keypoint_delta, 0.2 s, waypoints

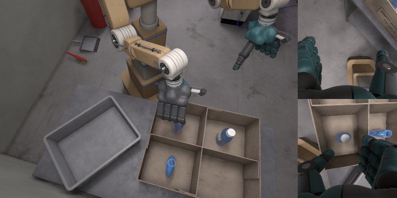R 103 708 289, 14 97 -22, -35 -16 -92, 71, tips 0 -50 180, 43 47 183, 14 47 183, -14 47 183, -43 47 183. L 486 677 546, 13 97 -23, -87 0 -50, 156, tips 0 97 180, 43 -93 183, 14 -93 183, -14 -93 183, -43 -93 183. Camera 953, -2 90 43, 100 2 0

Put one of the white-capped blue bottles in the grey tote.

R508507500515497498485502501t500499500i500501500m500501500r500501500l500501500 L500500500
